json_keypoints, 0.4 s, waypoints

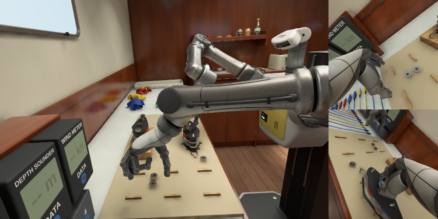R 500 42 916, -1 1 -100, 85 53 0, 16, tips 16 34 134, 26 66 135, 7 66 135, -11 44 64. L 661 372 935, 0 -1 -100, -100 -1 0, 84, tips 10 -1 134, 25 -101 136, 7 -102 135, -11 -44 71. Base. Camera 593 818 1269, 3 -95 -32, -100 -1 -6
{"right": {"points": [501.1, 41.2, 1036.0, 484.7, 32.4, 916.1, 515.4, 51.7, 916.0], "thumb": [15.8, 33.6, 134.2], "index": [26.3, 66.4, 135.2], "middle": [6.6, 65.8, 134.8], "ring": [-11.0, 44.0, 64.2]}, "left": {"points": [660.7, 372.3, 1055.3, 608.8, 371.4, 935.2, 713.1, 371.9, 935.4], "thumb": [10.4, -0.6, 134.0], "index": [25.5, -100.7, 135.6], "middle": [6.6, -101.6, 135.4], "ring": [-10.7, -43.6, 71.1]}, "base": [0.0, 0.0, 0.000]}

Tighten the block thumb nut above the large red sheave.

{"right": {"points": [502.2, 42.7, 1036.3, 491.5, 46.1, 916.4, 512.2, 39.2, 916.3], "thumb": [17.0, 49.8, 129.4], "index": [24.7, 59.1, 132.9], "middle": [6.4, 60.5, 132.6], "ring": [-11.0, 44.9, 61.2]}, "left": {"points": [661.2, 371.7, 1055.3, 609.2, 370.8, 935.2, 713.5, 371.3, 935.4], "thumb": [10.4, -0.7, 134.0], "index": [25.5, -100.9, 135.5], "middle": [6.6, -101.1, 135.4], "ring": [-10.7, -43.6, 70.2]}, "base": [-0.1, -0.1, 0.000]}
